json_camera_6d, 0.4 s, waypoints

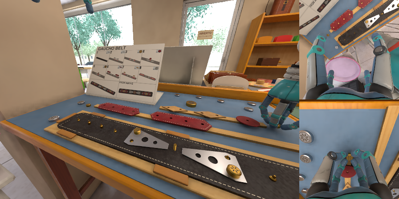R 375 68 294, 0 92 38, -92 16 -37, 15, tips 0 -13 124, 15 0 123, 0 15 124, -14 0 123. L -172 -215 197, 0 92 38, 98 7 -18, 126, tips 0 73 123, 73 0 123, 0 -73 123, -73 0 123. Base. Camera 1060, 0 -92 -38
{"right": {"position": [0.375, 0.068, 0.294], "rotation": [0.402, 0.349, -0.847, -0.916, 0.157, -0.370], "gripper": 0.015, "thumb": [0.000, -0.013, 0.124], "index": [0.015, 0.000, 0.123], "middle": [0.000, 0.015, 0.124], "ring": [-0.014, 0.000, 0.123]}, "left": {"position": [-0.172, -0.215, 0.197], "rotation": [0.194, -0.374, 0.907, 0.981, 0.074, -0.180], "gripper": 0.126, "thumb": [0.000, 0.073, 0.123], "index": [0.073, 0.000, 0.123], "middle": [0.000, -0.073, 0.123], "ring": [-0.073, 0.000, 0.123]}, "base": [0.000, 0.000, 0.000]}

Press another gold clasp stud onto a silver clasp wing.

{"right": {"position": [0.356, 0.038, 0.270], "rotation": [0.402, 0.350, -0.846, -0.916, 0.158, -0.369], "gripper": 0.000, "thumb": [0.000, -0.008, 0.122], "index": [0.011, 0.000, 0.123], "middle": [0.000, 0.008, 0.122], "ring": [-0.010, 0.000, 0.121]}, "left": {"position": [-0.173, -0.215, 0.197], "rotation": [0.194, -0.376, 0.906, 0.981, 0.074, -0.180], "gripper": 0.126, "thumb": [0.000, 0.073, 0.123], "index": [0.073, 0.000, 0.123], "middle": [0.000, -0.073, 0.123], "ring": [-0.073, 0.000, 0.123]}, "base": [0.000, 0.000, 0.000]}
